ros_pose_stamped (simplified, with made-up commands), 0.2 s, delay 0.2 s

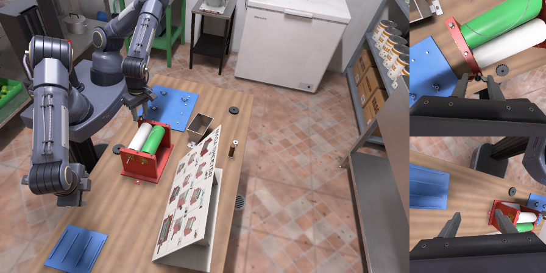R 354 -492 205, -15 40 -91, -31 85 42, 72. L 351 -97 164, 0 0 -100, -47 -88 0, 39. Base. Camera 766 -820 933, -13 67 -73, 96 27 8
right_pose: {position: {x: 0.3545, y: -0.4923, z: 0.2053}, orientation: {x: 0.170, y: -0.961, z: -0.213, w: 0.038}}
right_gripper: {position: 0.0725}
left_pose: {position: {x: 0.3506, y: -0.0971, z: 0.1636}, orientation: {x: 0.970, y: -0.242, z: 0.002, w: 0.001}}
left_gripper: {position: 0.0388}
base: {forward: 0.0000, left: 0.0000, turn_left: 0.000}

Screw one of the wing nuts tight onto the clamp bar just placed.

right_pose: {position: {x: 0.3544, y: -0.4923, z: 0.2052}, orientation: {x: 0.170, y: -0.961, z: -0.213, w: 0.039}}
left_pose: {position: {x: 0.3499, y: -0.0967, z: 0.1619}, orientation: {x: 0.846, y: -0.533, z: 0.001, w: 0.001}}
left_gripper: {position: 0.0289}
